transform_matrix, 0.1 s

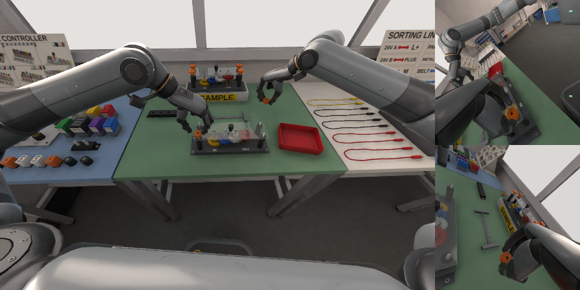R 629 -158 920, 1 -1 -100, 67 74 0, 21, tips 16 27 123, 25 64 124, 6 65 124, -14 43 56. L 451 91 920, 0 0 -100, -8 100 0, 29, tips 17 -24 123, 26 -69 125, 6 -70 125, -13 -42 57. Base. Camera 126 4 1250, 62 4 -78, 6 -100 0
right matrix: -0.743 0.669 0.007 0.629 0.669 0.743 -0.008 -0.158 -0.011 -0.001 -1.000 0.920; gripper: 0.021; thumb: 0.016 0.027 0.123; index: 0.025 0.064 0.124; middle: 0.006 0.065 0.124; ring: -0.014 0.043 0.056
left matrix: -0.996 -0.084 0.000 0.451 -0.084 0.996 0.000 0.091 0.000 0.000 -1.000 0.920; gripper: 0.029; thumb: 0.017 -0.024 0.123; index: 0.026 -0.069 0.125; middle: 0.006 -0.070 0.125; ring: -0.013 -0.042 0.057
base: 0.000 0.000 0.000

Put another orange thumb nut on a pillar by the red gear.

right matrix: -0.813 0.582 -0.006 0.580 0.582 0.814 0.001 -0.150 0.005 -0.002 -1.000 0.933; gripper: 0.006; thumb: 0.018 0.037 0.120; index: 0.025 0.059 0.123; middle: 0.006 0.061 0.122; ring: -0.013 0.042 0.056
left matrix: -0.987 -0.160 0.000 0.473 -0.160 0.987 -0.001 0.102 0.000 -0.001 -1.000 0.942; gripper: 0.032; thumb: 0.017 -0.023 0.123; index: 0.025 -0.071 0.125; middle: 0.006 -0.071 0.125; ring: -0.013 -0.041 0.063
